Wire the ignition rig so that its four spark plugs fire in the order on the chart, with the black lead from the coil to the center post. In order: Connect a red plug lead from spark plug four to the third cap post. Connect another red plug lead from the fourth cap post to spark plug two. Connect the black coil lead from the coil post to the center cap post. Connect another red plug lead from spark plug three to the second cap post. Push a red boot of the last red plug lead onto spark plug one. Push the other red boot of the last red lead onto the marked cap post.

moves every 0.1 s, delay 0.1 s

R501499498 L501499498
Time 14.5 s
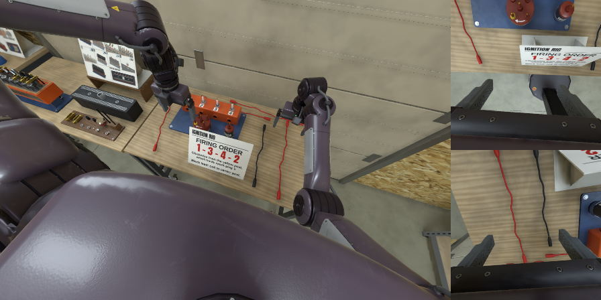C562 R568640353500600500407500537110e557604265 L456615352500600500593500462110e405512308

B503502500
B509508500
R500500500 B518516500
B526523500
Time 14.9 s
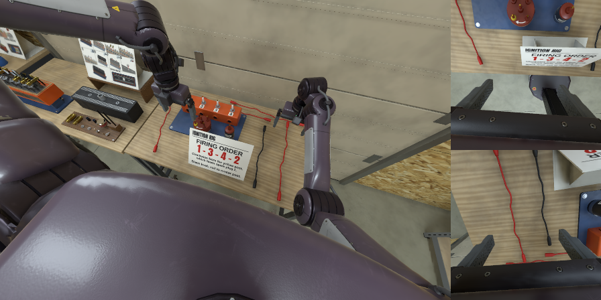C562 R567640354500600500407500537110e557604266 L456614353500600500593500462110e404512309

B533529500
B538534500
L498500500 B541537500
B542537500
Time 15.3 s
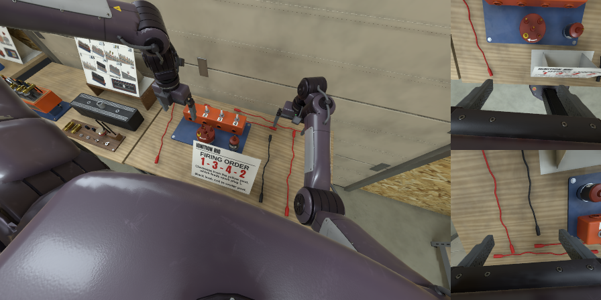C562 R568641354500600500407500537110e558603263 L456615353500600500593500462110e406512306

B541536500
B538534500
B533530499
B527524499
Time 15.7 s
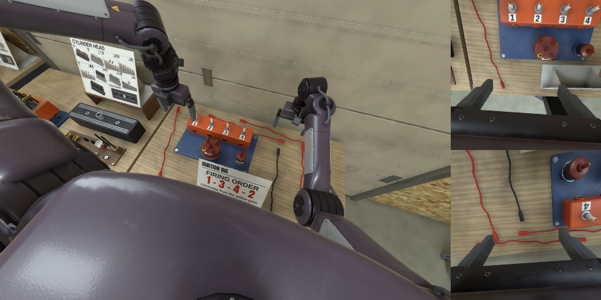C562 R568641353500600500407500537110e558604262 L456615352500600500593499462110e406512305

B519517500
B510509501
hold
hold
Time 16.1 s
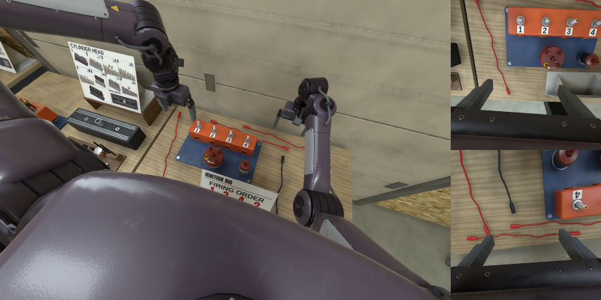C562 R568641352500600499407500537110e558604262 L456615351500600499593499462110e405512305

hold
hold
hold
hold
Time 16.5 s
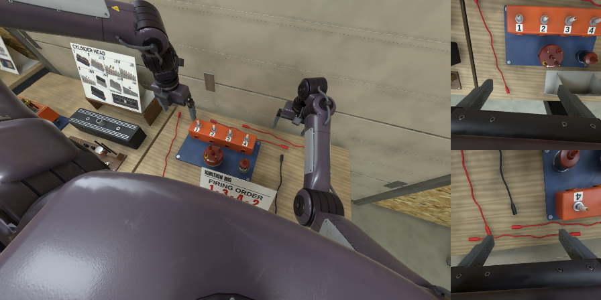C562 R567640354500600500407500537110e557604266 L456615353500600500593500462110e404512309

hold
hold
hold
hold
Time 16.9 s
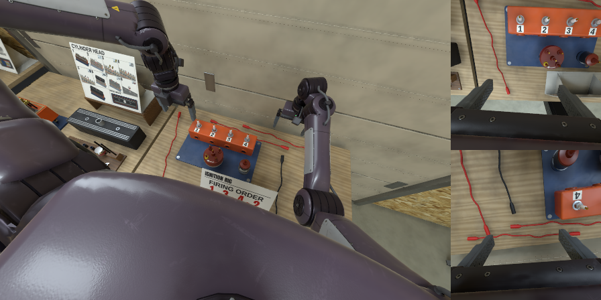C562 R568640353500600500407500537110e557604265 L456615352500600500593500462110e405512308

R502501498500498499500
R500500499500500500500
hold
hold
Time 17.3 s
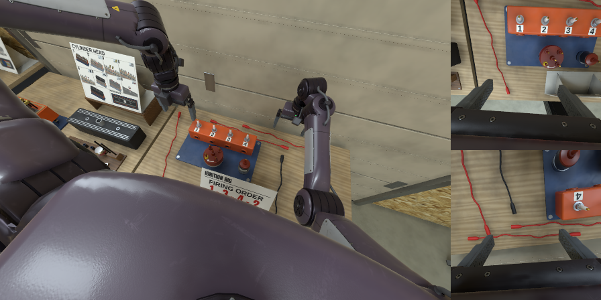C562 R567641353500600500407500537110e557604265 L456615352500600500593500462110e405512308

hold
hold
R501499498501500500460
R503501500502500499460
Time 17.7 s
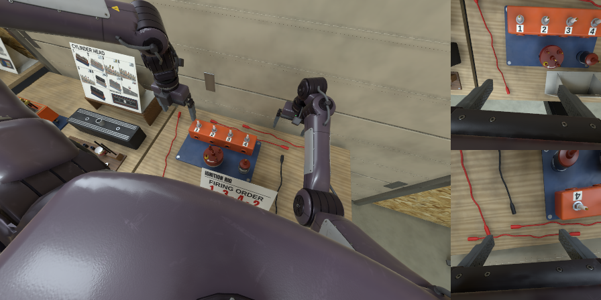C562 R567640353500600500407500537110e557604265 L456615352500600500593500462110e405512308

R506504501505500498460
R511508503509500497500
R515510504513500495488
R517511504515500494500
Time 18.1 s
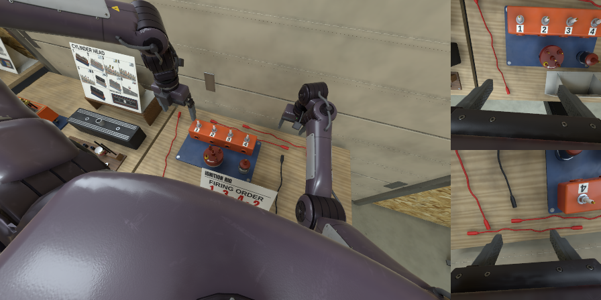C562 R571643355504599510407500538073e559606262 L456615352500600500593500462110e405512308

R517511504516499494525
R516511505514498493500
R515510504512496493513
R513508502508492493500
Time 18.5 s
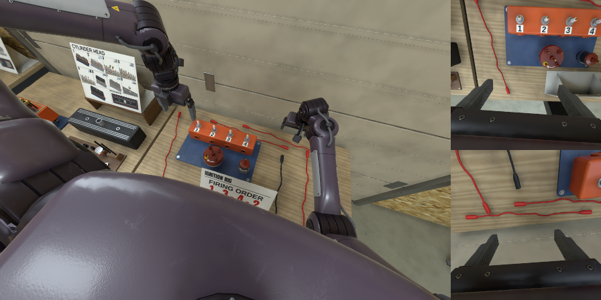C562 R578648358514594532406502535095e566612252 L456615352500600500593500462110e404512308

R511508499504489493497
R510507497501487493500
R510506496499486492504
R510506496499486492500
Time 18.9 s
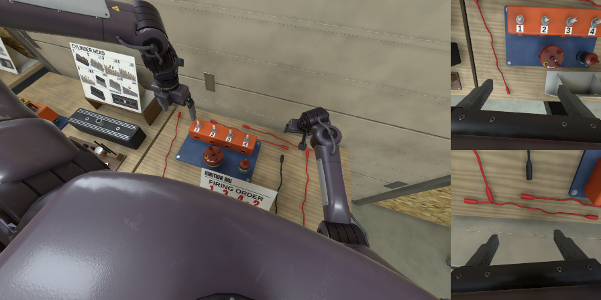C562 R583652358517590539402511519089e572613247 L456615352500600500593500462110e404512308

R510506497499486492500
R509506497498486492500
R508506497498485492495
R509506496499485492500
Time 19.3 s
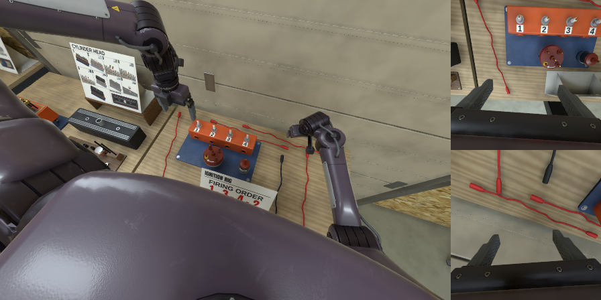C562 R586655357520589541403524496084e578612245 L456615352500600500593500462110e404512308

R509505496499486492497
R508505497499486492500
R509505497499485492497
R509506496498485492500
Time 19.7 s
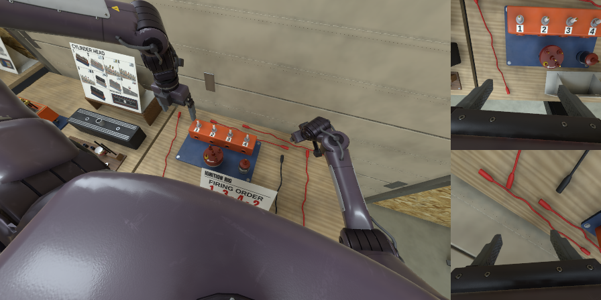C562 R590658356522587544410536474078e584610243 L456615352500600500593500462110e404512308

R509506497498486492497
R508505497499486492500
R509505497499485492497
R509506497499485492500
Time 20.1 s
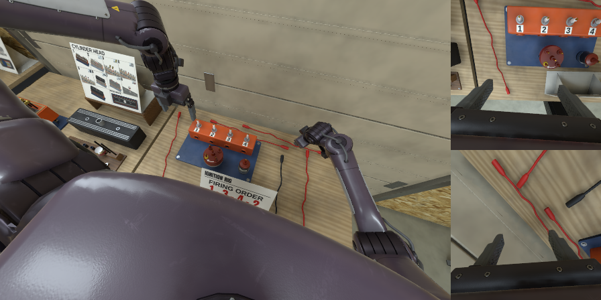C562 R594661355522585547424545454072e590608241 L456615352500600500593500462110e404512308

R509506497499485492497
R508505497499485491500
R508505496499486491497
R508506496498486492500
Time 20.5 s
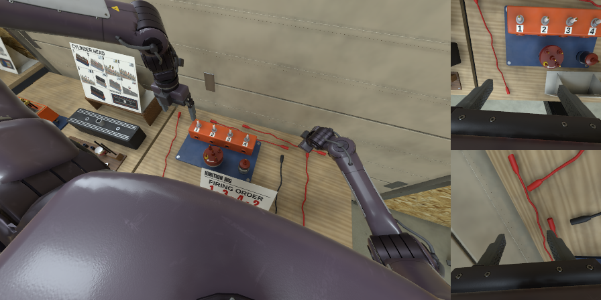C562 R597664355523583551443553437066e596604240 L456615352500600500593500462110e404512308

R508506497498486492500
R507506497498486491500
R507506497498486491496
R507506498498486491500
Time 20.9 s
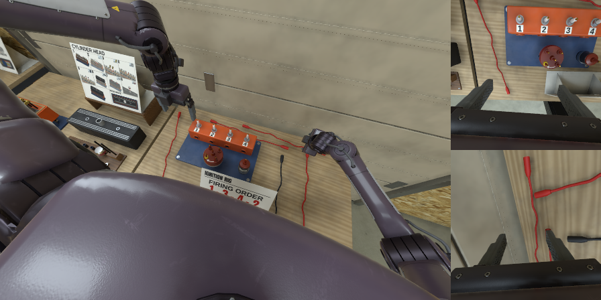C562 R601667354523582553466557426062e601601239 L456615352500600500593500462110e404512308

R507506498498487490500
R506506499498487490500
R506507498498487490497
R505506498498487489507
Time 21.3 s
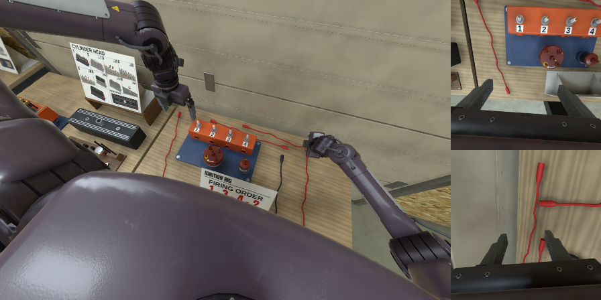C562 R604670354524580555491558419059e604598239 L456615352500600500593500462110e404512308

R505506498498487489500
R506506498498487490500
R506506498498487490497
R505506498498487490500
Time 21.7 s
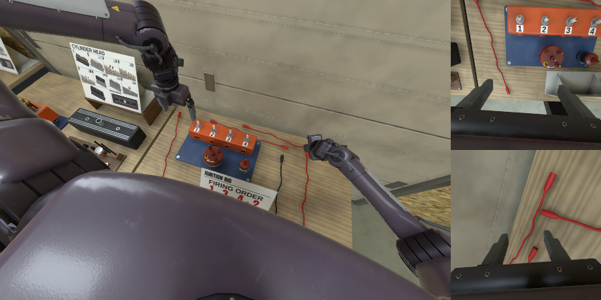C562 R606673353525578557517554418059e606595240 L456615352500600500593500462110e404512308

R505506499498487490505
R505507498497487490500
R505506498497487489500
R506506498498487489500
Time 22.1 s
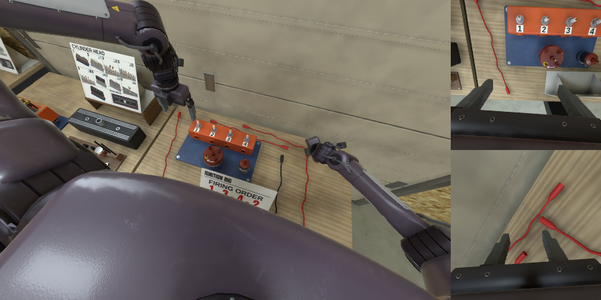C562 R608677353526576559542546422054e608593241 L456615352500600500593500462110e404512308

R506507498498487490497
R506506498498487490500
R505506498498487490500
R505506498498487490500
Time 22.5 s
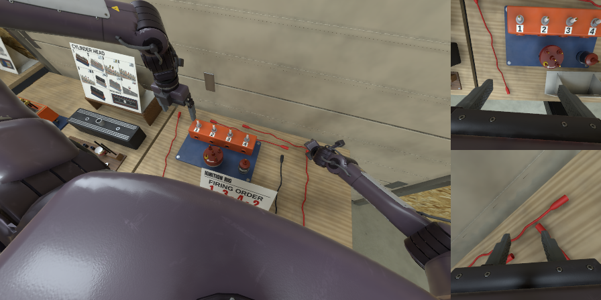C562 R611680353526574562564535431051e608591242 L456615352500600500593500462110e404512308

R505506499498487490496
R505506499497487490500
R505506499498487489500
R505507498498487489500
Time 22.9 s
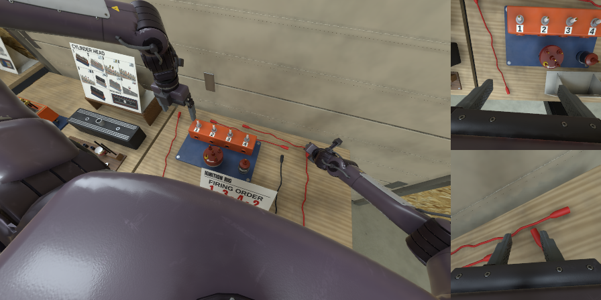C562 R614683353525573564581521445047e609589244 L456615352500600500593500462110e404512308

R504506498498487490497
R505505499498488490500
R504506498498489491500
R502504498498491493500
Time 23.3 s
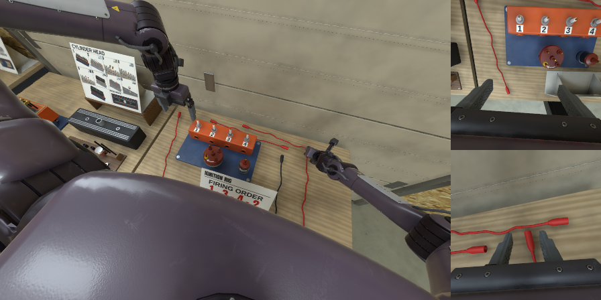C562 R616686353523571566592506462044e608589246 L456615352500600500593500462110e404512308

R502502498499494496500
hold
hold
hold
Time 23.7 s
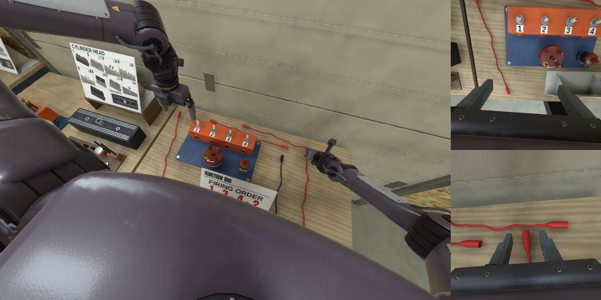C562 R616687353522571567595500469044e608588247 L456615352500600500593500462110e404512308

hold
hold
R500499498
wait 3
R500500499500500499503
R500503500500499499497
R500507501500499500500
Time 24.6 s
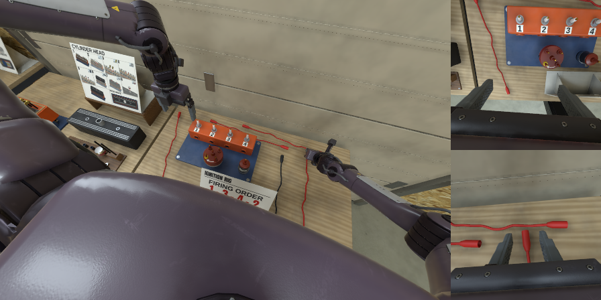C562 R616688352522571567595500469044e608588247 L456615352500600500593500462110e404512308

R501510501500499500495
R500512502
R501513502500499500497
R500513502
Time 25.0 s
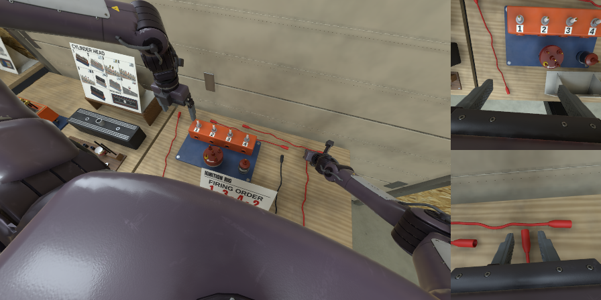C562 R617693354521571567595500470038e604591250 L456615352500600500593500462110e404512308

R500512502500499500500
R501512502500498500500
R501511501
R500507500500499500500
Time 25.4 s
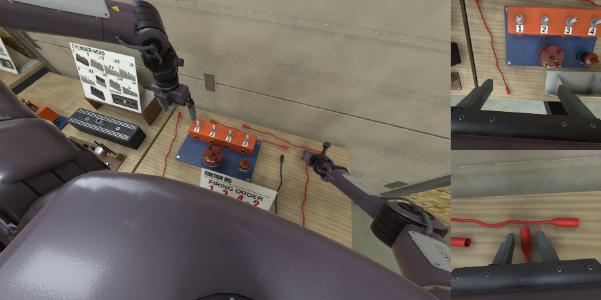C562 R617699355520571568596500472038e597595254 L456615352500600500593500462110e404512308

R500504499500499500503
R501501498500500500503
R499499498500500500503
R500498498500500500494
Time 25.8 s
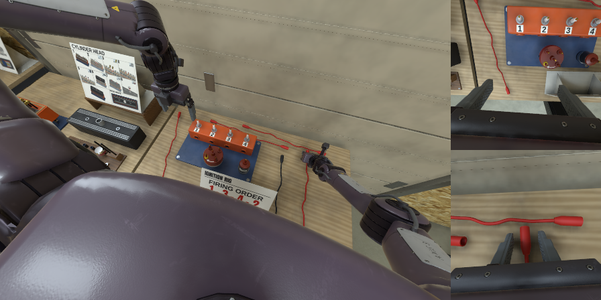C562 R617701356519571568596500473041e593597256 L456615352500600500593500462110e404512308

R500498499501500500460
hold
R499499498500500500500
R500498498
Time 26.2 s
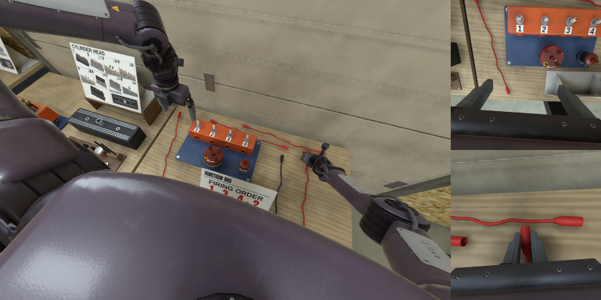C562 R617701356519571568596500473016e593597256 L456615352500600500593500462110e404512308

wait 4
R500498498
hold
hold
hold
R500494497
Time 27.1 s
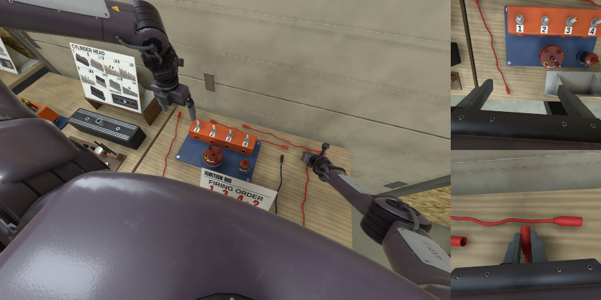C562 R617701356519571568596500473015e593597256 L456615352500600500593500462110e404512308

R499488496
R499480495
R498474493
R498470493
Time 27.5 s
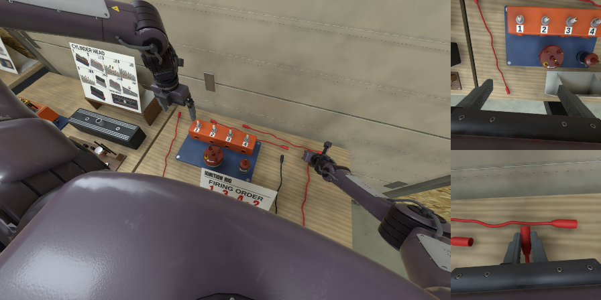C562 R617695354519571568596500473015e600593252 L456615352500600500593500462110e404512308

R498469493
R498469493500501500500e519481490
R499469493500502500500
R500470492500503500500
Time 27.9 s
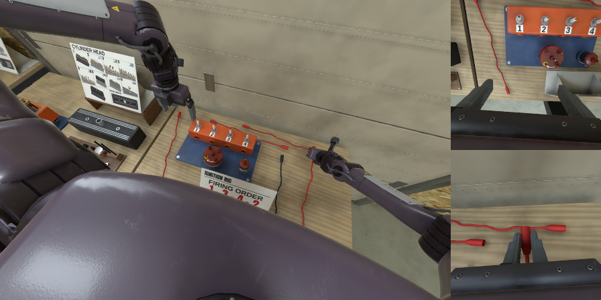C562 R616681352520571568596500472015e611585245 L456615352500600500593500462110e404512308

R502470492500503500500
R502469493500503500500
R501469492500503500500
R501469492500504500500
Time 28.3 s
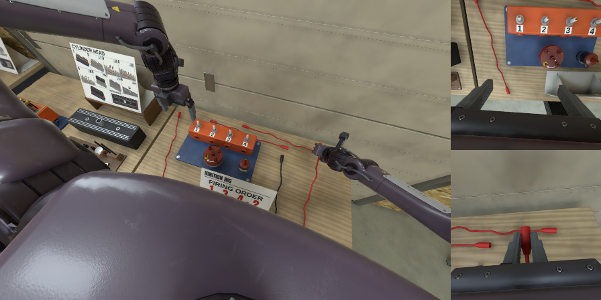C562 R617668349523571567595499468015e618578239 L456615352500600500593500462110e404512308

R501469492500504501500
R501469493500503500500
R502470492500503500500
R502470491500504500500
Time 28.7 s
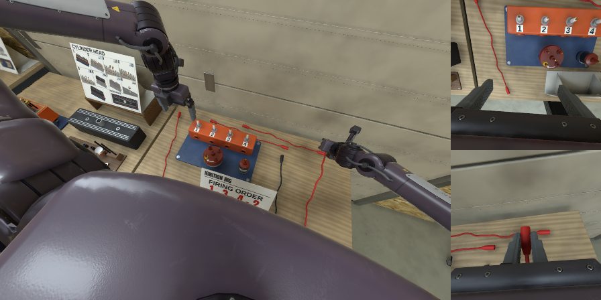C562 R617654345527571566593500463015e622572233 L456615352500600500593500462110e404512308

R501468492500504500500
R500469492500503500500
R501469492500503500500
R501469492499504500500
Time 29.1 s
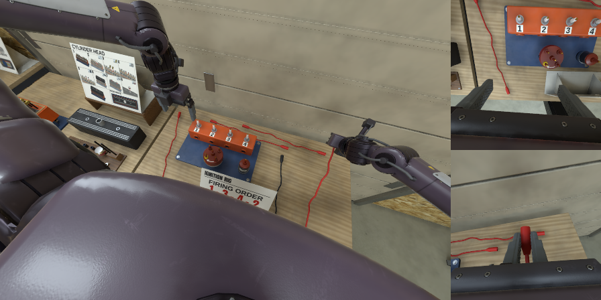C562 R618641342530570564591500458015e625567228 L456615352500600500593500462110e404512309

R501469491499504500500
R501469492500503500500
R501470492500503500500
R501470492500504500500e502489502
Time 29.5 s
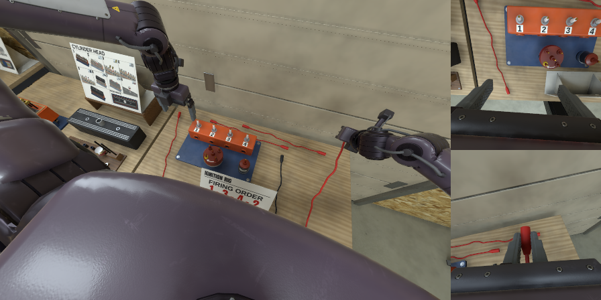C562 R618627339533571562588500453015e626563225 L456615352500600500593500462110e404512309

R501470492500504500500
R502469492500503500500
R501469492499503500500
R501469492499504500500
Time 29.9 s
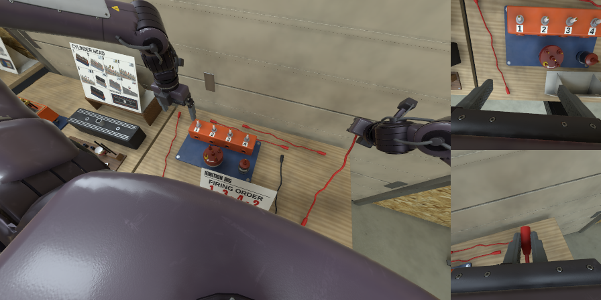C562 R619614335537570561586500448015e627558224 L456615352500600500593500462110e404512308

R500470492500504500500
R500470492500504500500
R500469492500503500500
R500469492499503500500
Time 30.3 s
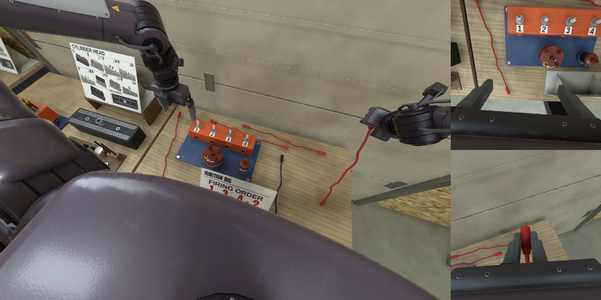C562 R619600332540570559583500444015e627555225 L456615352500600500593500462110e404512309

R501470492499504500500e500486510
R501469492500504500500e500480508
R500469492500504500500e500474505
R500470491500503500500e498467504
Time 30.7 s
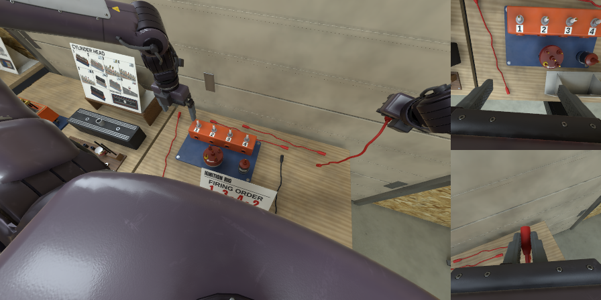C562 R620587329543570556579500439015e628548228 L456615352500600500593500462110e404512309

R500471492500503500500e497463500
R501479493e497472500
R500486495499501500500e497482501
R500494497
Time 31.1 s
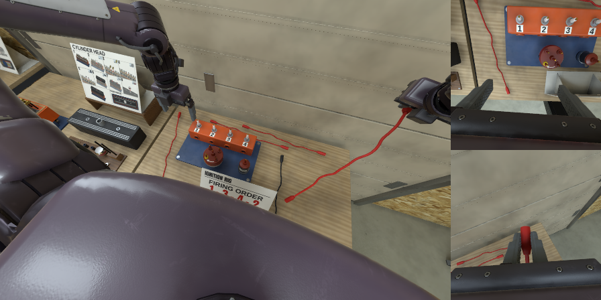C562 R620577327545571555577500436015e627535227 L456615352500600500593500462110e404512309

R501497499500501500500
hold
hold
hold
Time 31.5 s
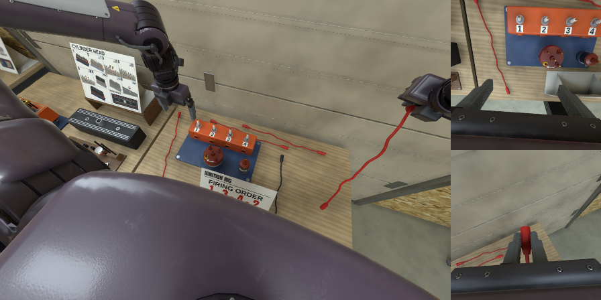C562 R621575326546571554576499436015e626532227 L456615352500600500593500462110e404512308

R499499498
hold
R498500498
hold
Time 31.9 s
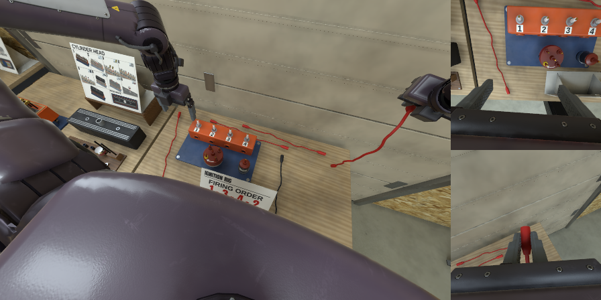C562 R621575326546571554576500435015e626533227 L456615352500600500593500462110e404512309

hold
hold
hold
hold
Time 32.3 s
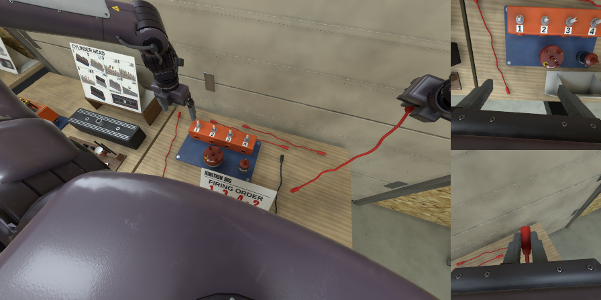C562 R620576326546571554576500435015e626533227 L456615352500600500593500462110e404512308

hold
hold
hold
hold
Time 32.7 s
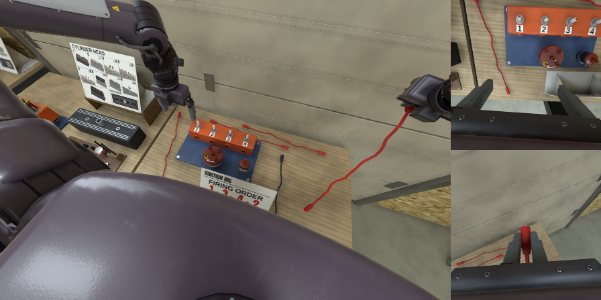C562 R620576326546571554576500436015e626533227 L456615352500600500593500462110e404512309

hold
hold
hold
hold
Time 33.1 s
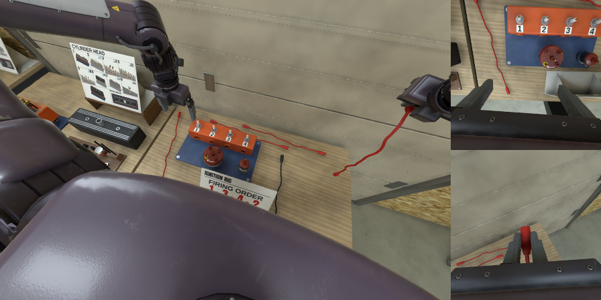C562 R620576326546571554576500436015e626533227 L456615352500600500593500462110e404512309

hold
hold
hold
hold
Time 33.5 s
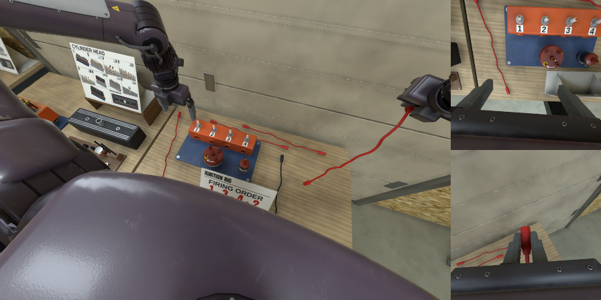C562 R620576326546571554576500436015e626533227 L456615352500600500593500462110e404512309

hold
hold
hold
hold
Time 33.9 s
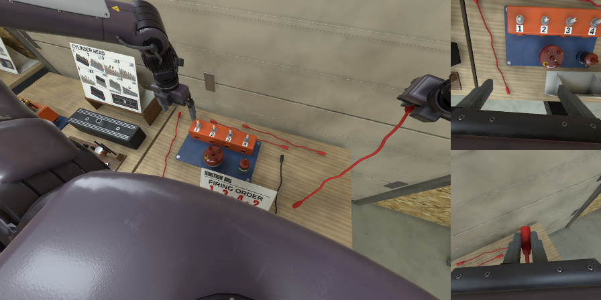C562 R620576326546571554576500436015e626533227 L456615352500600500593500462110e404512309

hold
hold
hold
hold
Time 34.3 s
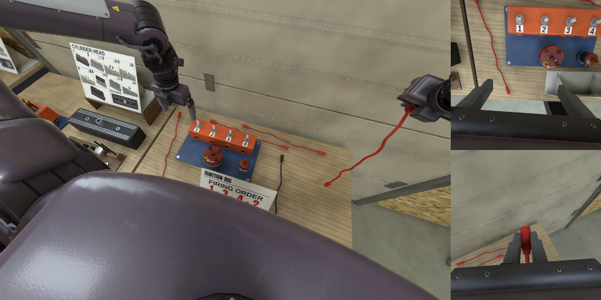C562 R620576326546571554576500436015e626533227 L456615352500600500593500462110e404512309

hold
hold
hold
hold
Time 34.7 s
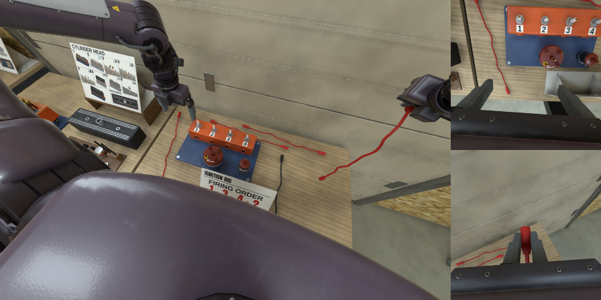C562 R620576326546571554576500436015e626533227 L456615352500600500593500462110e404512309

hold
hold
hold
hold
